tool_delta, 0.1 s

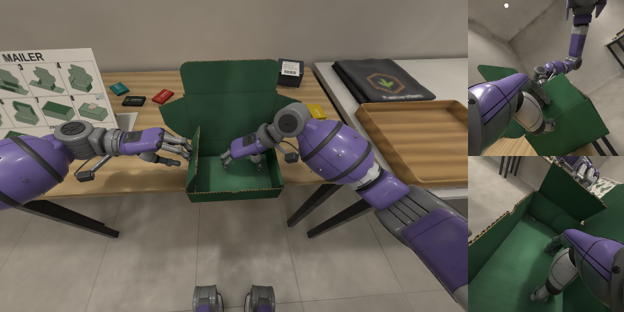R 26 464 282, -1 100 1, -100 -1 6, 81, tips 15 -2 125, 23 94 126, 6 94 124, -10 40 65. L -139 374 252, 65 75 5, -75 66 -6, 33, tips 16 -26 123, 23 -73 124, 6 -75 124, -10 -40 64. Base. Head 0 55. Camera 1260, 0 82 57, 100 0 0

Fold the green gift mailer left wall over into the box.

R501499506501501500499t500502500i500500500m500501501r500500500 L500490521512500500518t499513501i500492502m500496502r500500502 B500500500 E501499
